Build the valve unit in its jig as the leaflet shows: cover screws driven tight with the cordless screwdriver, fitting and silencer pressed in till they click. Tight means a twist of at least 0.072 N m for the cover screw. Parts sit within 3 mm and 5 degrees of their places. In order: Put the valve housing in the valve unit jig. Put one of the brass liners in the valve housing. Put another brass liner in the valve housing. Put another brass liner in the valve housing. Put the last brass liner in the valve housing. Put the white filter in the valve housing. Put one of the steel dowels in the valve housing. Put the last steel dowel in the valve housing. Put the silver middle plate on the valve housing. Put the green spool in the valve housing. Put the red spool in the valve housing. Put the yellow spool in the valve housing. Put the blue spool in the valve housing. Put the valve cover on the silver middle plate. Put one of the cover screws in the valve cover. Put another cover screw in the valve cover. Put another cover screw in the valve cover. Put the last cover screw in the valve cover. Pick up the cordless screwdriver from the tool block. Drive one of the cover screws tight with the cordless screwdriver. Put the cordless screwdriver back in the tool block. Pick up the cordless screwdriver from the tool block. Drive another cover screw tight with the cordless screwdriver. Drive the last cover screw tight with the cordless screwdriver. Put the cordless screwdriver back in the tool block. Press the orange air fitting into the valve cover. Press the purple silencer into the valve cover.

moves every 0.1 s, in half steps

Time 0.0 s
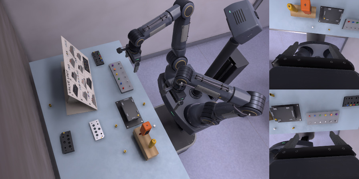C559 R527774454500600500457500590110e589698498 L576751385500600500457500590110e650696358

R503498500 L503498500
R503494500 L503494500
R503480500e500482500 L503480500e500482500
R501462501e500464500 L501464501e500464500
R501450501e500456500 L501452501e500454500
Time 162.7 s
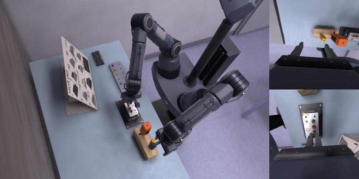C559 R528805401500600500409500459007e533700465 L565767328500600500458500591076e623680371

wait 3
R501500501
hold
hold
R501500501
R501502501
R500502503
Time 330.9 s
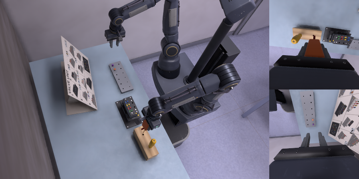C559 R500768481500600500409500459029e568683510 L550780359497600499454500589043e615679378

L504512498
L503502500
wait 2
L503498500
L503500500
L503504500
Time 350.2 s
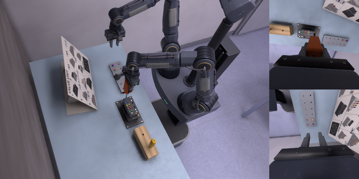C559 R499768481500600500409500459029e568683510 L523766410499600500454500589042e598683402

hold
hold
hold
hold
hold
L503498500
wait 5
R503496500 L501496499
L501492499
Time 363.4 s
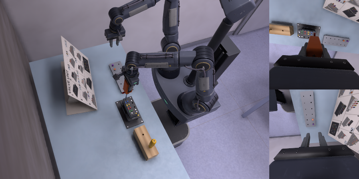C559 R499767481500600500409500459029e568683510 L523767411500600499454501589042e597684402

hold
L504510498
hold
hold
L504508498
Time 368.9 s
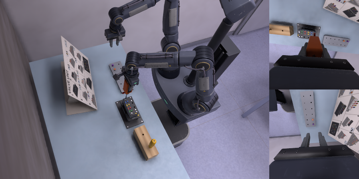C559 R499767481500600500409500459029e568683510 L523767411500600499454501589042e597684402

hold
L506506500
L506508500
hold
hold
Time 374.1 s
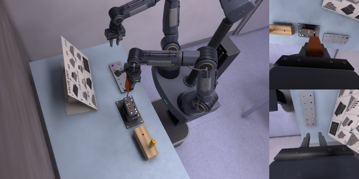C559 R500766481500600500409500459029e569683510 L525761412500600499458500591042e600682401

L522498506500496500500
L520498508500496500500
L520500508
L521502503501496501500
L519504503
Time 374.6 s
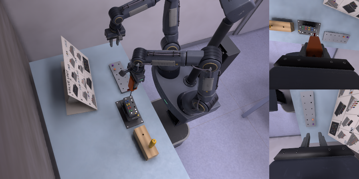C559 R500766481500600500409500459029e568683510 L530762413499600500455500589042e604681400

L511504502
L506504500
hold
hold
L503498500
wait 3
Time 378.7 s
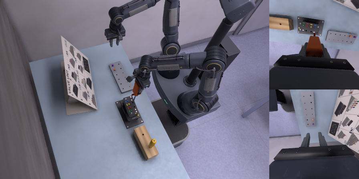C559 R500766481500600500409500459029e568683510 L538775413496600498455500589042e608680399

L499498499
L500496497
L500496497
L498496496
L497498494
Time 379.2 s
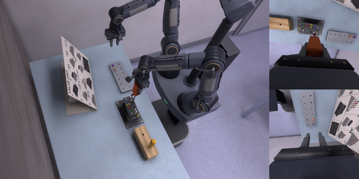C559 R500766481500600500409500459029e568683510 L537775413497600498455500589042e607680399

L501498496499498504500
hold
L501496499
hold
hold
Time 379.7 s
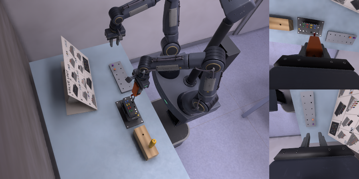C559 R500766481500600500409500459029e568683510 L537775412496600498454500589042e607680399

hold
hold
L504496501
L506496505
L503496511
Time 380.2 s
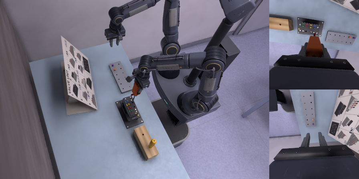C559 R500766481500600500409500459029e568683510 L537775413495600498454500589042e607680399

L499496516
L497496519
L497498519
L497498519e490506520
L495498517
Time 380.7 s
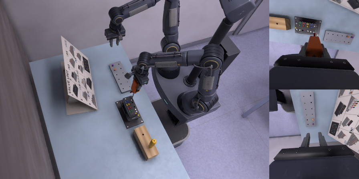C559 R500766481500600500409500459029e568683510 L536775418495600498454500589042e606681403

L495496517
L496498513
L490496505501502499500
L487496499
L486496495501500499500
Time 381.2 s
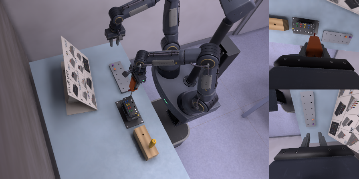C559 R499766481500600500409500459029e568683510 L532775420496600498455500589042e603682405

L485496492501498499500
L487496491
L485498492501500499500
L487498494
L483498492500500497500
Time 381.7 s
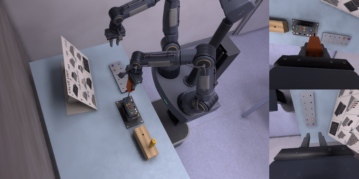C559 R500766481500600500409500459029e568683510 L528775419498600499454500589042e599683405

L484496491
L485496489501500499500
L494496489
L497496492
hold
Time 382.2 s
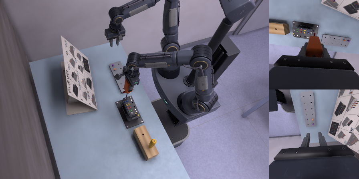C559 R500766481500600500409500459029e569683510 L525775416499600500454500589042e596685404

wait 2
L503498497
hold
L506496497
hold
L506496497
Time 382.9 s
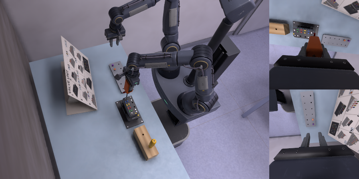C559 R500766481500600500409500459029e568683510 L525775416499600500454500589042e596685404

hold
L504496496
L504496496
L505498494
L503498494499500499500
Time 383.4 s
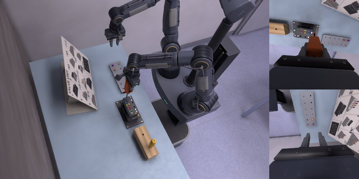C559 R500766481500600500409500459029e568683510 L525775416499600501454499589042e596684403

L504498493
hold
L506498497
hold
L504496496
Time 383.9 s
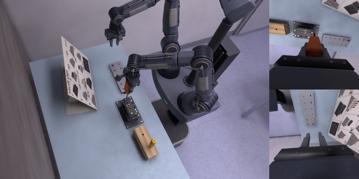C559 R500766481500600500409500459029e568683510 L525775415499600501454499589042e596684403

L504496496
hold
hold
L503494500
L502490504
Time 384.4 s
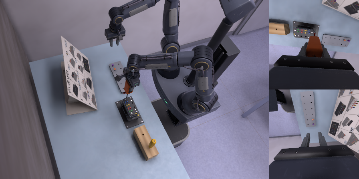C559 R500766481500600500409500459029e569683510 L525775415499600501454499589042e596684403

L500482506
L502476504
L503472503
L503470500
L503470500
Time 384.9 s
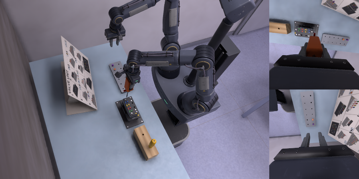C559 R500766481500600500409500459029e568683510 L525769416499600500454500589042e597684403

L506472500
L507470501
L508470500
L515476495
L522486490
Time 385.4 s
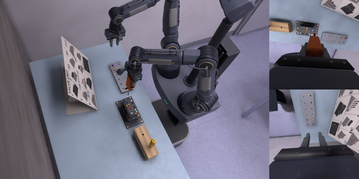C559 R500766481500600500409500459029e568683510 L527763416499600500454500589042e601682402

L526494486
L523498486
L515502489
L508506494
hold
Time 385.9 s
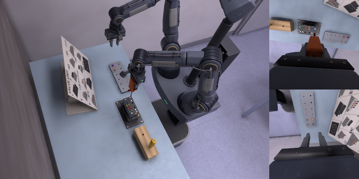C559 R500766481500600500409500459029e568683510 L531764413499600500454500589042e604681399

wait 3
L501498501
hold
L501498501
hold
L500498500
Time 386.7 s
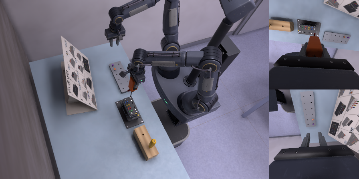C559 R500766481500600500409500459029e568683510 L530764414499600500454500589042e604681400

hold
hold
hold
L504496498
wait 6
L504494498
hold
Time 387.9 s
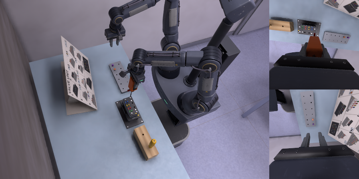C559 R500766481500600500409500459029e568683510 L530764414499600500454500589042e604681400

hold
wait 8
L501498499
hold
L503500500
L504500498
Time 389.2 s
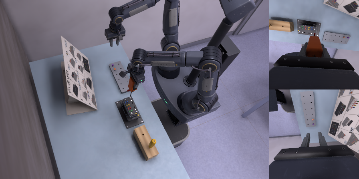C559 R500766481500600500409500459029e568683510 L530764414499600500454500589042e603681400

L504502498
hold
L503500500
L503500500
L503502500
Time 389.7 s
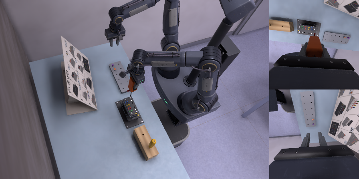C559 R500766481500600500409500459029e568683510 L530765414499600500454500589042e603681400

hold
L503500497
L504500498
L504500498
L503500500
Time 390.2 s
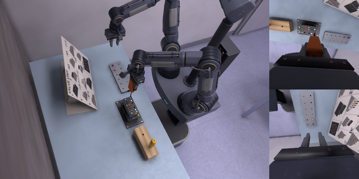C559 R500766481500600500409500459029e568683510 L530766414500600500454500589042e603681400

L501502499
hold
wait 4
R503496500 L503496500500500500500
hold
hold
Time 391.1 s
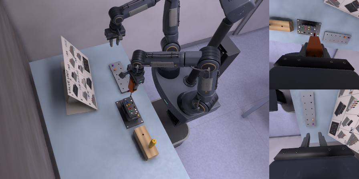C559 R499766481500600500409500459029e569683510 L530766414500600500454500589042e602681400

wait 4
L501498499
L501500499
hold
L504500498
hold
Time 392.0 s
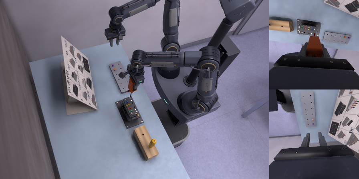C559 R500766481500600500409500459029e569683510 L530766414500600500454500589042e602681400

hold
hold
hold
hold
L503498500
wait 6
R503496497 L504496498
L504492498
L501490499
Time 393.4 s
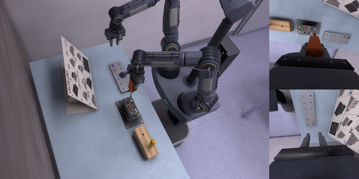C559 R499766481500600500409500459029e569683510 L530766414500600500454500589042e603681400

L503490500
R503498500 L503492500
hold
hold
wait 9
L507498498500500503500
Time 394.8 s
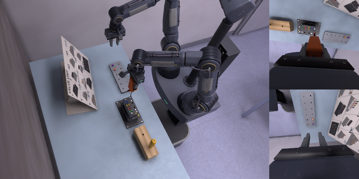C559 R499765481500600500409500459029e569683510 L530765414500600500454500589042e603681400

hold
L504496498
hold
hold
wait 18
L503500500
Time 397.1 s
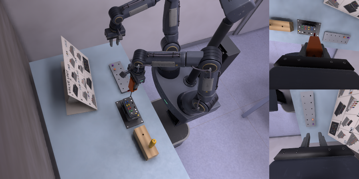C559 R499765481500600500409500459029e569683510 L530765414499600500454500589042e604681400

hold
L504500498
L504500498
L504500498
L503500500
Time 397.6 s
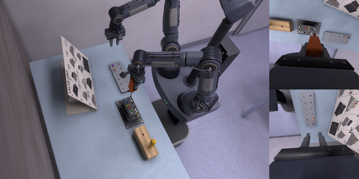C559 R499765481500600500409500459029e569683510 L531766414499600500454500589042e603681400

L503500500
L501502499
hold
L501502499
hold
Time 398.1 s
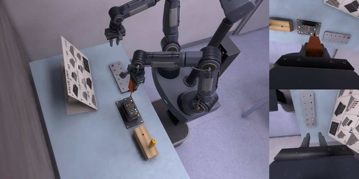C559 R500765481500600500409500459029e569683510 L530766414499600500454500589042e603681400

R503496500 L504496498
hold
hold
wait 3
L503500500
L503504500
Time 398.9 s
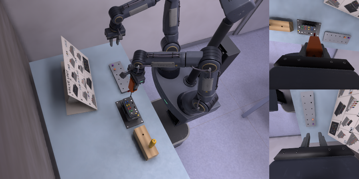C559 R500765481500600500409500459029e569683510 L531766414499600500454500589042e603681400

L503506500
hold
hold
hold
hold
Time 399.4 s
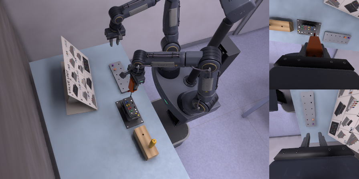C559 R500765481500600500409500459029e569683510 L531766414499600500454500589042e603681400

hold
hold
hold
hold
hold
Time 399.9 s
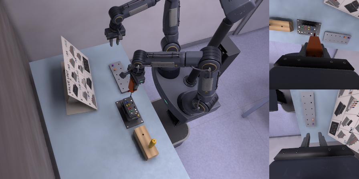C559 R500765481500600500409500459029e569683510 L530766414499600500454500589042e603681400

hold
hold
hold
hold
hold
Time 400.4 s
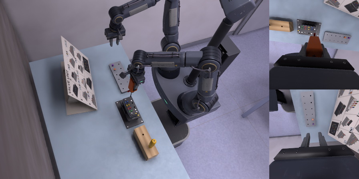C559 R500765481500600500409500459029e569683510 L530767414499600500454500589042e603681400

hold
hold
R504496498 L504496498
hold
hold
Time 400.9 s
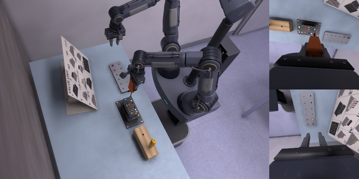C559 R500765481500600500409500459029e569683510 L531767414499600500454500589042e603681400

hold
hold
L503498500
L503502500
L503506500
R501498499 L504510498
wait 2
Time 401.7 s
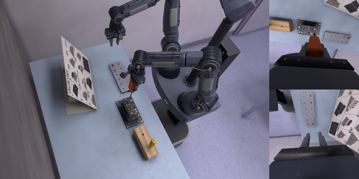C559 R500765481500600500409500459029e569683510 L531767414499600500454500589042e603681400

L501508499
hold
L504508498
hold
hold
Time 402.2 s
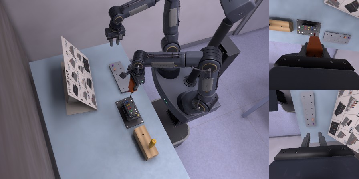C559 R500765481500600500409500459029e569683510 L531767414499600500454500589042e603681400

hold
L504508498
hold
L504508498
hold
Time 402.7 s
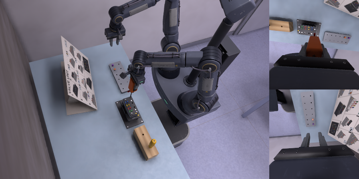C559 R500765481500600500409500459029e569683510 L531767414499600500454500589042e603681400

hold
L504508498
L504510498
hold
L504508498
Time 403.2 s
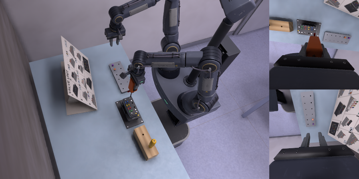C559 R500765481500600500409500459029e569683510 L531767414499600500454500589042e603681400

hold
L504508498
hold
L504508498
hold
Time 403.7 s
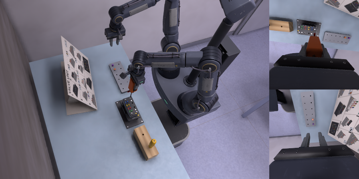C559 R500765481500600500409500459029e569683510 L531767414499600500454500589042e603681400

L504510498
hold
hold
L504508498
L504510498
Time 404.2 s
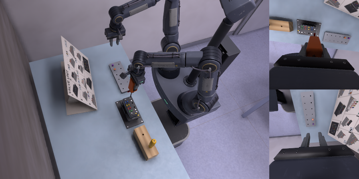C559 R500765481500600500409500459029e569683510 L531767414499600500454499589042e603681400

hold
L504508498
hold
hold
L504508498
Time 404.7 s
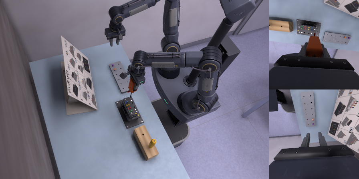C559 R500765481500600500409500459029e569683510 L531767414499600500454499589042e603681400

hold
hold
hold
hold
hold
